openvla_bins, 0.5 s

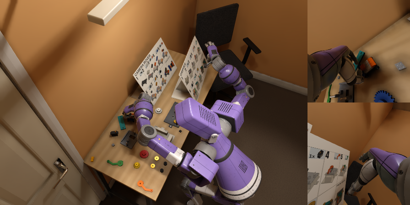R 388 -361 1789, -5 -8 100, -9 -99 -8, 96, tips 15 -12 123, 21 106 124, 4 106 125, -13 107 122. L -161 108 1714, -2 78 63, 99 11 -11, 11, tips 17 -28 107, 17 -65 108, 6 -43 74, -10 -41 66. Base. Camera 1495, -2 -58 -82

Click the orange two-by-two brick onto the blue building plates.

128 128 128 128 128 128 255 128 128 128 128 128 128 128 128 128 128 128 128 128 126 131 166 128 123 5 128 124 128 129 135 128 128 128 128 128 128 128 128 128 128
